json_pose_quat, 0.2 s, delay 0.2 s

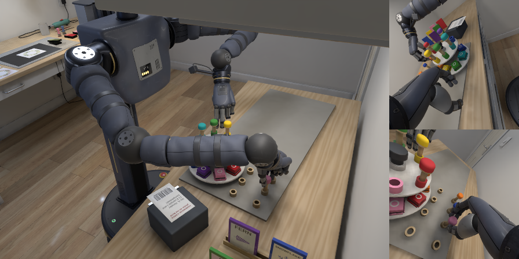R 637 -112 869, 0 4 -100, 0 100 4, 17, tips 14 30 125, 24 62 126, 6 63 125, -10 40 60, -20 39 55. L 372 65 875, 0 0 -100, -58 81 0, 41, tips 16 -19 124, 23 -74 125, 6 -75 125, -10 -41 66, -22 -38 59. Base. Camera 838 -717 1479, -49 66 -58, 82 57 -4
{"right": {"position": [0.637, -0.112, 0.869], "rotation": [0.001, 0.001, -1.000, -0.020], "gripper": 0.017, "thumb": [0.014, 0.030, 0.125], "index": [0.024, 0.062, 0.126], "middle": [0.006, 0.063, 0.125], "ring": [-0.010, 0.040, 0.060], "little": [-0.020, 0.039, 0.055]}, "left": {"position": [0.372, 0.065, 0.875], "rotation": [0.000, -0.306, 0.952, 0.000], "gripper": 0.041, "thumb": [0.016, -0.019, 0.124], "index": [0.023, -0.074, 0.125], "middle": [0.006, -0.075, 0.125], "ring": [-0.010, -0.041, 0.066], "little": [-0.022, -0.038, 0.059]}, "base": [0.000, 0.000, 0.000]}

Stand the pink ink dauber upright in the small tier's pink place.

{"right": {"position": [0.628, -0.112, 0.904], "rotation": [0.001, 0.019, -1.000, -0.020], "gripper": 0.002, "thumb": [0.016, 0.048, 0.119], "index": [0.023, 0.052, 0.122], "middle": [0.006, 0.055, 0.122], "ring": [-0.010, 0.041, 0.057], "little": [-0.021, 0.040, 0.052]}, "left": {"position": [0.371, 0.065, 0.876], "thumb": [0.015, -0.019, 0.124], "little": [-0.021, -0.038, 0.059]}}
